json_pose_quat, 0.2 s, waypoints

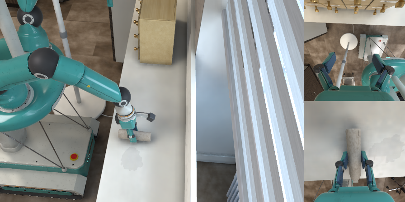R 569 -238 26, 18 0 -98, -3 -100 0, 34. L 401 365 250, 0 0 -100, 0 -100 0, 96. Camera 675 -966 1115, -3 64 -77, 100 8 2
{"right": {"position": [0.569, -0.238, 0.026], "rotation": [0.001, 0.996, -0.015, 0.090], "gripper": 0.034}, "left": {"position": [0.401, 0.365, 0.250], "rotation": [0.000, -1.000, 0.000, 0.000], "gripper": 0.096}}

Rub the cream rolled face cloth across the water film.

{"right": {"position": [0.568, -0.237, 0.024], "gripper": 0.074}}
